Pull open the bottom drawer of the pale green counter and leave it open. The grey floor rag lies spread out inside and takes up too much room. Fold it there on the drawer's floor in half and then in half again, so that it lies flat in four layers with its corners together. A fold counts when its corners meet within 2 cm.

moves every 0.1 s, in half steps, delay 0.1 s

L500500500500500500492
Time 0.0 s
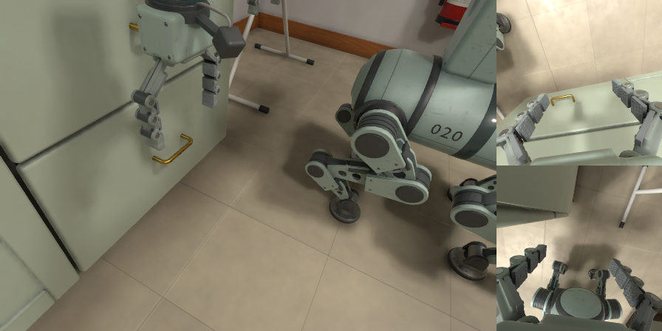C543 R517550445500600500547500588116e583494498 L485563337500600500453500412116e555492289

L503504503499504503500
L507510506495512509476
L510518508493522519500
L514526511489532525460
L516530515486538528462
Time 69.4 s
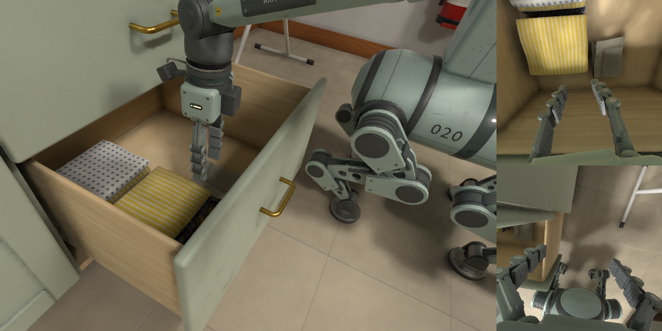C543 R517550445500600500547500588116e583494498 L493584343499600500528501596059e553489290

L515414456500482500521
L515414456500482500500
L516420458501484497509
L511440466501488497500
L505460478500492500500
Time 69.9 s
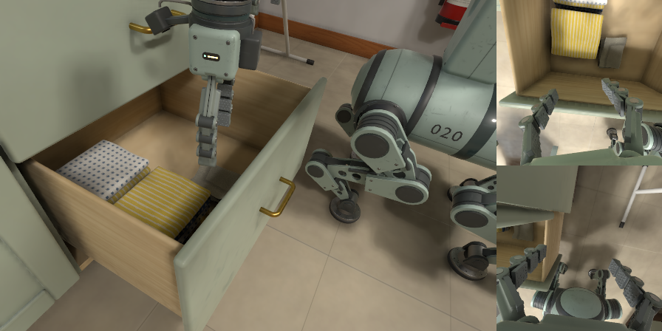C543 R517550445500600500547500588116e583494498 L497561331499600500512500599090e561470282

L504480489
hold
hold
hold
hold
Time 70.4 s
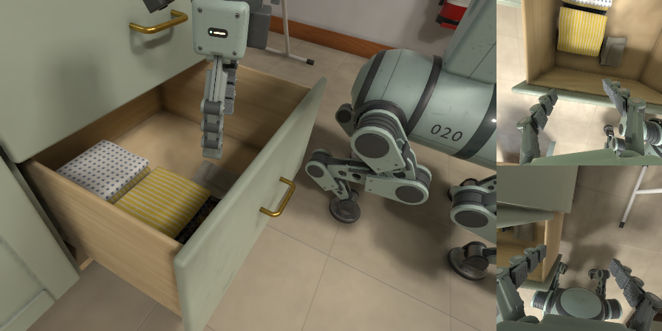C543 R517549445500600500547500588116e583494498 L498558329499600500510500600090e562467281

hold
hold
hold
hold
hold
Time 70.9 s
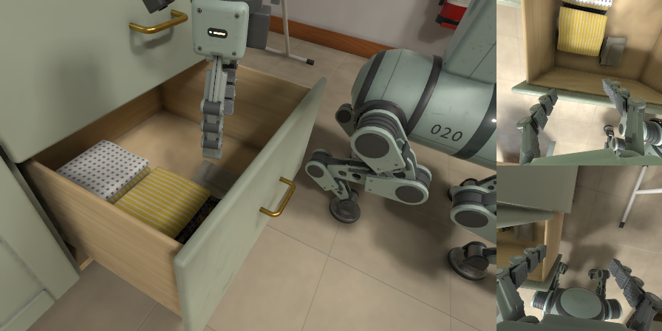C543 R517549445500600500547500588116e583494498 L498558329499600500510500600090e562467281

hold
hold
hold
hold
hold
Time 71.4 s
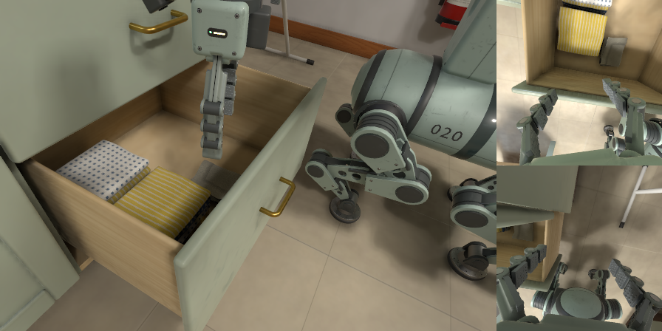C543 R517549445500600500547500588116e583494498 L498558329499600500510500600090e562467281

done
